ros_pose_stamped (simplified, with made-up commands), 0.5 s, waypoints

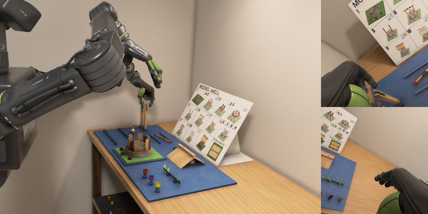R 426 9 393, 0 0 -100, 100 0 0, 96, tips 15 -12 123, 21 106 124, 4 106 125, -13 107 122, -28 104 102. L 530 645 151, 0 0 -100, -96 -28 0, 15, tips 15 -26 125, 15 -68 126, 7 -43 74, -10 -40 66, -21 -39 59. Base. Camera 330 -1023 601, 16 95 -26, 99 -15 4
right_pose: {position: {x: 0.4262, y: 0.0087, z: 0.3927}, orientation: {x: 0.707, y: 0.707, z: -0.001, w: 0.000}}
right_gripper: {position: 0.0960}
right_thumb: {thumb_x: 0.0150, thumb_y: -0.0119, thumb_z: 0.1231}
right_index: {index_x: 0.0211, index_y: 0.1056, index_z: 0.1242}
right_middle: {middle_x: 0.0040, middle_y: 0.1062, middle_z: 0.1253}
right_ring: {ring_x: -0.0125, ring_y: 0.1067, ring_z: 0.1216}
right_little: {little_x: -0.0281, little_y: 0.1044, little_z: 0.1022}
left_pose: {position: {x: 0.5301, y: 0.6454, z: 0.1515}, orientation: {x: 0.799, y: -0.601, z: -0.001, w: 0.000}}
left_gripper: {position: 0.0154}
left_thumb: {thumb_x: 0.0148, thumb_y: -0.0255, thumb_z: 0.1246}
left_index: {index_x: 0.0151, index_y: -0.0683, index_z: 0.1255}
left_middle: {middle_x: 0.0067, middle_y: -0.0435, middle_z: 0.0737}
left_ring: {ring_x: -0.0096, ring_y: -0.0402, ring_z: 0.0656}
left_little: {little_x: -0.0213, little_y: -0.0394, little_z: 0.0593}
base: {forward: 0.0000, left: 0.0000, turn_left: 0.000}

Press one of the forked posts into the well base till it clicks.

right_pose: {position: {x: 0.4265, y: 0.0087, z: 0.3925}, orientation: {x: 0.707, y: 0.707, z: -0.001, w: 0.000}}
right_thumb: {thumb_x: 0.0149, thumb_y: -0.0119, thumb_z: 0.1231}
left_pose: {position: {x: 0.5299, y: 0.6456, z: 0.1516}, orientation: {x: 0.799, y: -0.601, z: -0.001, w: 0.000}}
left_gripper: {position: 0.0053}
left_thumb: {thumb_x: 0.0149, thumb_y: -0.0326, thumb_z: 0.1246}
left_index: {index_x: 0.0150, index_y: -0.0612, index_z: 0.1256}
left_middle: {middle_x: 0.0066, middle_y: -0.0434, middle_z: 0.0738}
left_ring: {ring_x: -0.0097, ring_y: -0.0395, ring_z: 0.0654}
left_little: {little_x: -0.0213, little_y: -0.0391, little_z: 0.0594}
base: {forward: 0.0000, left: -0.0001, turn_left: 0.000}
